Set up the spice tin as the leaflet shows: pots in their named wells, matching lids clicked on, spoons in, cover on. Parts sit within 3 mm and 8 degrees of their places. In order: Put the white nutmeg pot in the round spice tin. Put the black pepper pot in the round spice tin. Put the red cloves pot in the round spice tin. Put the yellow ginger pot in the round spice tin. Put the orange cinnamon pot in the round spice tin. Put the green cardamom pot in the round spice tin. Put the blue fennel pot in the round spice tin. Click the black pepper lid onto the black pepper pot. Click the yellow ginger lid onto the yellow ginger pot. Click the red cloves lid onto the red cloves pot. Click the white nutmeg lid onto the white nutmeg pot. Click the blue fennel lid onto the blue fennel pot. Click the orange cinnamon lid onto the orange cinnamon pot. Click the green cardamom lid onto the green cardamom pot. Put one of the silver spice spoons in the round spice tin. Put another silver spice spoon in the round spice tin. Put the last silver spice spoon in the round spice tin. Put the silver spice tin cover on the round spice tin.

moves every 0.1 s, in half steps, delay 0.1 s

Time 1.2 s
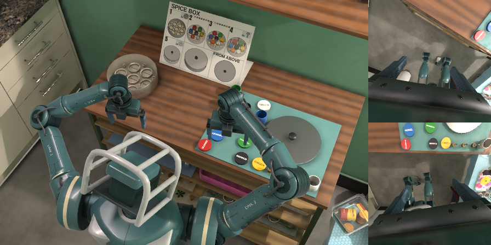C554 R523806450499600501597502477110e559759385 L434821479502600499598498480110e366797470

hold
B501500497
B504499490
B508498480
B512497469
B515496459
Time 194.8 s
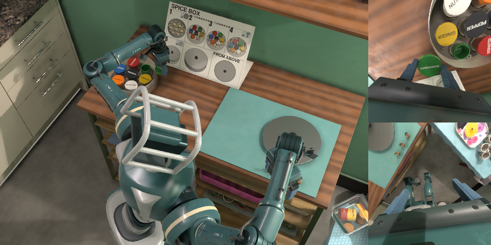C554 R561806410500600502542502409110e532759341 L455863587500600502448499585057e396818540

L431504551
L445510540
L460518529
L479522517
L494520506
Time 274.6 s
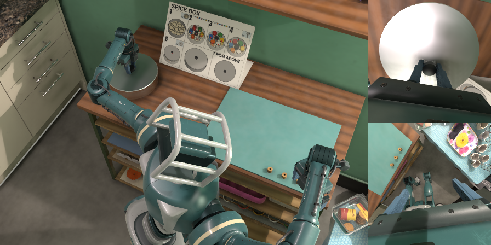C554 R581806400500600502543502410110e552759331 L422868590502600501547498588031e403818517

L498496500
L500494498
hold
hold
hold
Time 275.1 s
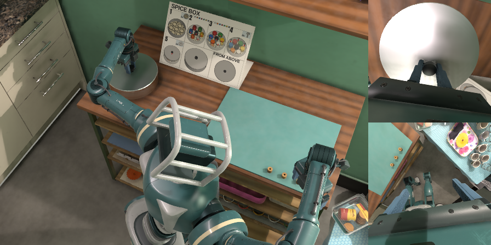C554 R581806400500600502543502410110e552759331 L422868590502600501547498588031e403818517

L500494500
L500488500
L500486500
L500488500
L500490500
L500492500
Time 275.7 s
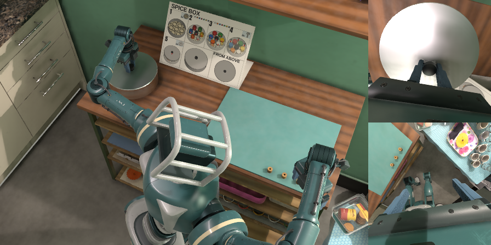C554 R581806400500600502543502410110e552759331 L422866590502600501547498588031e403817517

L502498500
L502502500
L502506500
L500508500
L500508500
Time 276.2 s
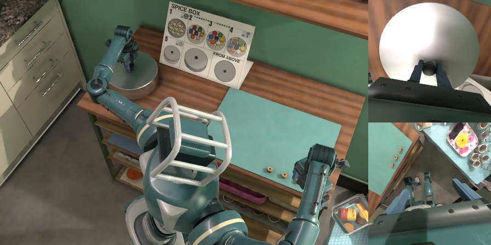C554 R581806400500600502543502410110e552759331 L422866590502600501547498588031e403817517

L500506500
L500506500
L500506500
hold
L500500500
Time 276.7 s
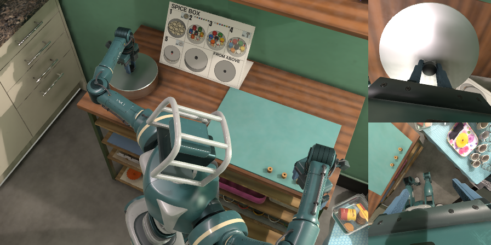C554 R581806400500600502543502410110e552759331 L422868590502600501547498588031e403818517

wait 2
L500502500
L500508500
L500512500
L500516500
L500520500
L500522500
